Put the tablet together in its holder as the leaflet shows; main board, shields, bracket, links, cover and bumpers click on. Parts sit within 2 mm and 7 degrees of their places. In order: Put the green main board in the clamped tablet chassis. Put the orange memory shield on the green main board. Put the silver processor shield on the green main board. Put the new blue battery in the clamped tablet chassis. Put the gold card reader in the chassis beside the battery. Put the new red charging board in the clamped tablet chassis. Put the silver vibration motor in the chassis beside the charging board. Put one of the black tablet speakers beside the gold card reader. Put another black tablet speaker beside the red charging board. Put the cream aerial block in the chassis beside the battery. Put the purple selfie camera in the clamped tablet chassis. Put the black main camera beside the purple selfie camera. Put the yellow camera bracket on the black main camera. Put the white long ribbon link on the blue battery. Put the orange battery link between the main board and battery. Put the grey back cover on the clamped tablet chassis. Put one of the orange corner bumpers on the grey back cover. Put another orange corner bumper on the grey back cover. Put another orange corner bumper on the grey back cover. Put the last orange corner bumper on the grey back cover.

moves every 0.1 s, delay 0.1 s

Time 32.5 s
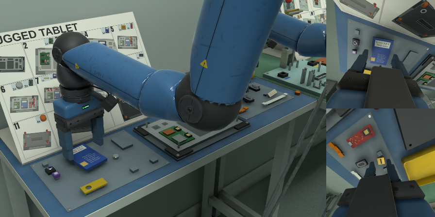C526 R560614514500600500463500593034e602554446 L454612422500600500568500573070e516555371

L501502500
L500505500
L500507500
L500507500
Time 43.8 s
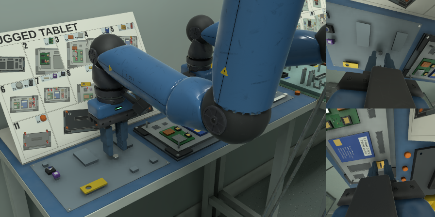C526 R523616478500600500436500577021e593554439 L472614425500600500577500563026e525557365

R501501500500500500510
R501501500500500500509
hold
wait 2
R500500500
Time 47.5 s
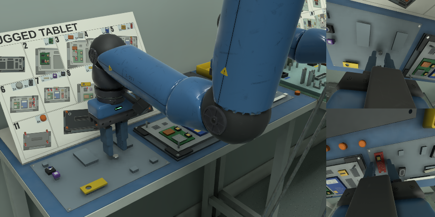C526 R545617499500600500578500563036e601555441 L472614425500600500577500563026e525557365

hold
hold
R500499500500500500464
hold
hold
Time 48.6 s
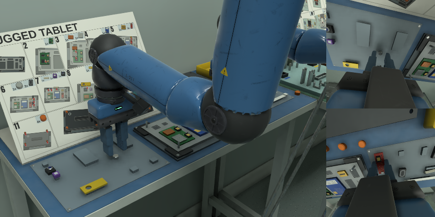C526 R545617499500600500578500563023e601555441 L472614425500600500577500563026e525557365

R500491499
R498487493
R495485485
R491487474
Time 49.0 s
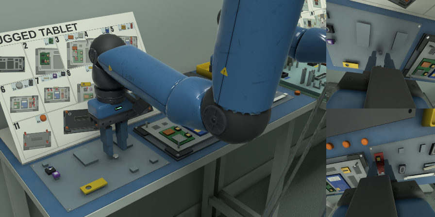C526 R544612496500600501578500563023e602556439 L472614425500600500577500563026e525557365

R488490464
R486495459
R486499459
R486503459
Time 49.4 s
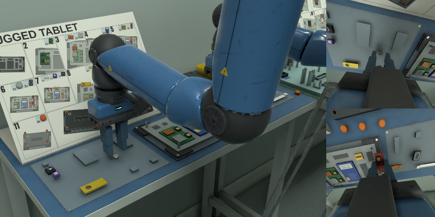C526 R538609479500600501578499563023e604556434 L472614425500600500577500563026e525557365

R487505462
R490507472
R494508483
R497508492
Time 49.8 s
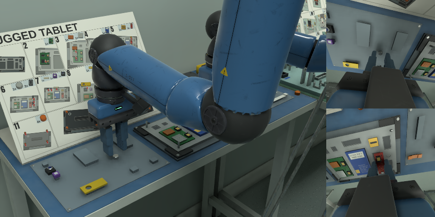C526 R534612466500600500578500563023e606557431 L472614425500600500577500563026e525557365

R499505498
R500502500500499500500
hold
hold
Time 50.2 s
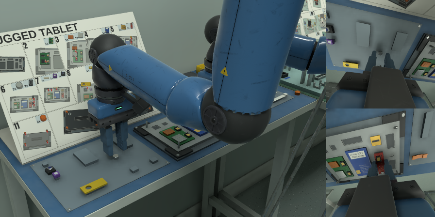C526 R533613465500600500577500564023e606557431 L472614425500600500577500563026e525557365

R500502500
R500504500
R500504500
R500503500
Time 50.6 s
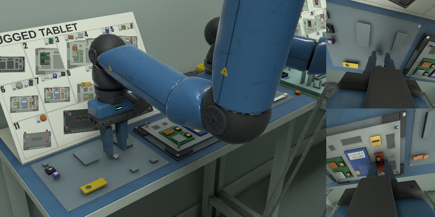C526 R533615465500600500577500564023e606557431 L472614425500600500577500563026e525557365

R500503500
R501503499
R500502499
R500502500
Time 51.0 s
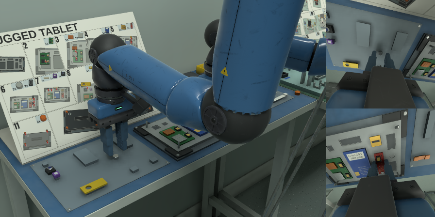C526 R533616465500600500577500564023e606557431 L472614425500600500577500563026e525557365

hold
hold
R500501500500500500510
R500501500500500500509
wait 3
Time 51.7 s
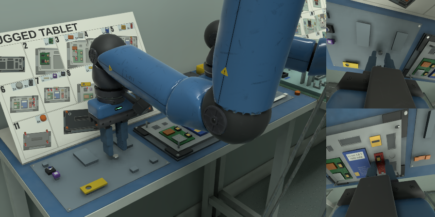C526 R533616465500600500577500564032e606557431 L472614425500600500577500563026e525557365

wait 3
R500497500 L500502500
R501492501 L500505499
R505487506 L500507499
R510485513 L500507500
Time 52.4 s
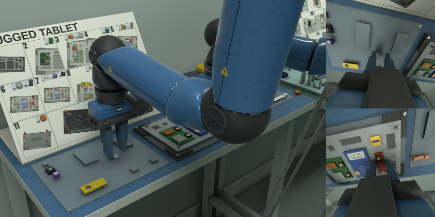C526 R534614466500600500577500564032e606557431 L472615425500600500577500563026e525557365

R519489526500501500500 L501506500
R528495538 L501505500
R534498544500501500500 L500503500
R537499548500502500500 L500502500500500500474
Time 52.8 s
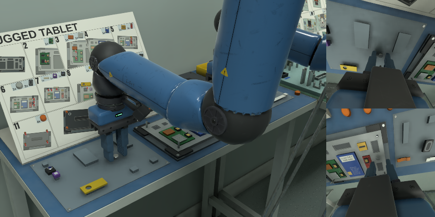C526 R544610479500600500578500563032e608557432 L472618425500600500577500563026e525557365

R537500550
R537500550500501499500
R537500550501502499500
R537500549
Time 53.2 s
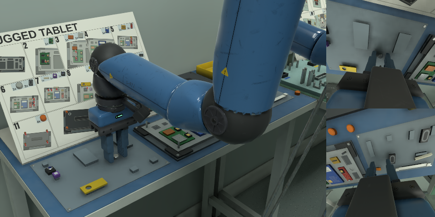C526 R560610500499600499579501561032e607556437 L472618425500600500577500563024e525557365

R535502546
R531504541500501499500
R521506529
R511507516501501500500
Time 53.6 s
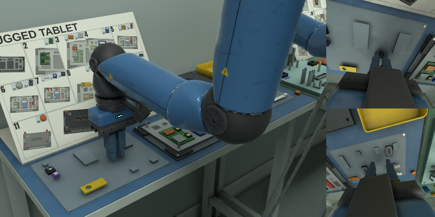C526 R575611519500600499580501560032e606555446 L472618425500600500577500563012e525557365

R505507506
R501505502
hold
hold
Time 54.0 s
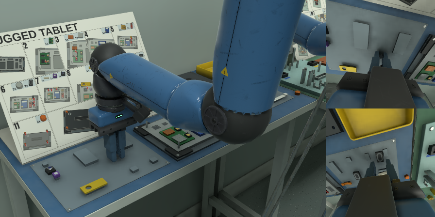C526 R577614521500600500581500559032e606555447 L472618425500600500577500563012e525557365

R500500500
hold
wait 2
L500495500
L501490500
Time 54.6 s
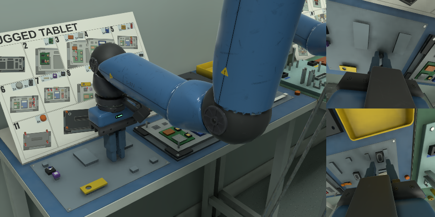C526 R577614521500600500581500559032e606555447 L472618425500600500577500563012e525557365

L504485503
L509481507
L520483516
L531488525
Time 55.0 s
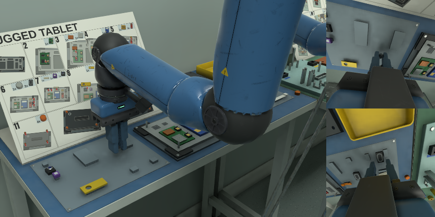C526 R577614521500600500581500559032e606555447 L475611427500600500577500563012e526557365

L541494533
L547498538
L550500539
L551500539
